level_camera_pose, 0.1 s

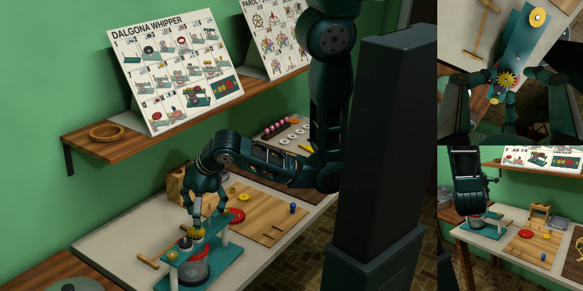R -44 713 994, -4 100 1, 76 4 -65, 55, tips 0 -36 152, 31 18 153, -31 18 153. Base. Camera 1698, 0 45 89, 100 0 0
R489678498496600501576504435055t500500500i500500500m500500500 B500500500

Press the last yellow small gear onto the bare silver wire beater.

R491677502496600501571504430055i499500500
